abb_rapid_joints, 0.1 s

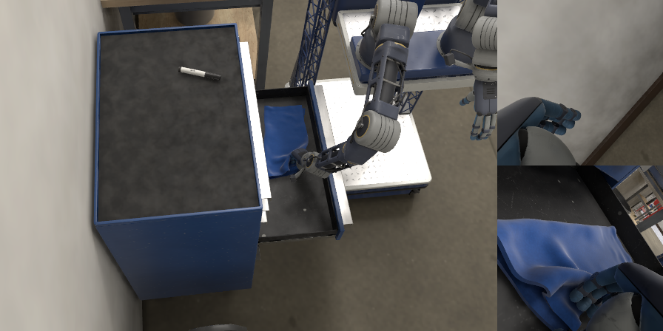R joints 16 95 -22 98 4 19 141, 376 -393 21, 0 0 -100, -97 -25 0, 32, tips 13 17 104, 17 62 106, 4 62 105, -10 62 102. L joints -33 3 -1 108 -29 41 50, 617 -73 663, 0 0 -100, -100 0 0, 81, tips 13 10 103, 18 -89 104, 3 -89 105, -11 -90 102. Torso joints 605. Camera 1254 -731 1745, -46 8 -88, 12 99 3
T_ROB_R: MoveAbsJ [16.3,95.1,-21.6,97.5,4.0,18.7,141.2], vmax, fine, tool0;
T_ROB_R: g_MoveTo 32.4;
T_ROB_R: Set_thumb [12.6,16.6,104.1];
T_ROB_R: Set_index [17.5,61.7,105.7];
T_ROB_R: Set_middle [3.6,61.6,105.3];
T_ROB_R: Set_ring [-10.4,61.9,101.9];
T_ROB_L: MoveAbsJ [-32.9,2.7,-0.6,108.1,-29.5,40.6,50.0], vmax, fine, tool0;
T_ROB_L: g_MoveTo 80.6;
T_ROB_L: Set_thumb [12.6,10.3,103.3];
T_ROB_L: Set_index [17.8,-89.0,104.3];
T_ROB_L: Set_middle [3.4,-89.5,105.3];
T_ROB_L: Set_ring [-10.6,-90.1,102.1];
Set_torso [604.9];

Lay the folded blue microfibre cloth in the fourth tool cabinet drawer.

T_ROB_R: MoveAbsJ [16.4,95.5,-21.6,96.9,4.1,18.9,141.2], vmax, fine, tool0;
T_ROB_R: g_MoveTo 32.3;
T_ROB_R: Set_thumb [12.7,16.4,104.4];
T_ROB_R: Set_ring [-10.2,62.0,101.7];
